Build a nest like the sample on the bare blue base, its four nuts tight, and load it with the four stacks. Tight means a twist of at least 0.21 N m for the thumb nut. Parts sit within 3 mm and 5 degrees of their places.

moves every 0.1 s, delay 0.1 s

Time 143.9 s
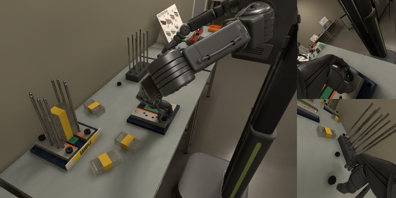C537 R539650564500600500403500475045t513511605i517569605m503569605r489569602l477571591e625569570 L522659422499600499432499426038t512486605i520436605m505436605r492467555l482467550e518562360

L502499500501460500500e515497479
L501499501501467501500e510498487
L501500500500470501500e507497491
L502499500501476500500e506499493
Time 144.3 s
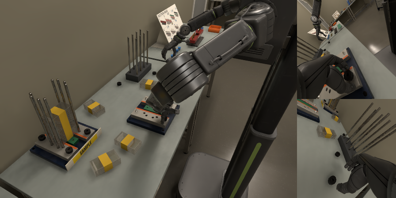C537 R539650564500600500403500475045t513511605i517569605m503569605r489569602l477571591e625569570 L522659422499600499476499403038t512486605i520436605m505436605r492467555l482467550e524561352

L503498501501482500500e509504491
L503499501501487500500
L502499502501488500500
L502500501501488500500
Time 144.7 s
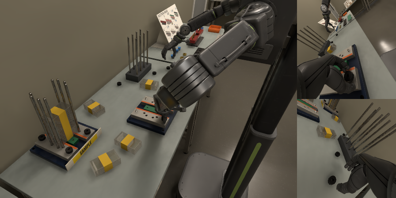C537 R539650564500600500403500475045t513511605i517569605m503569605r489569602l477571591e625569570 L522659422499600499497499400038t512486605i520436605m505436605r492467555l482467550e527561349

L501500501501488500500
L501500499500488500500
L500499499500489501500e539532483
L500499498500489501500e543533485
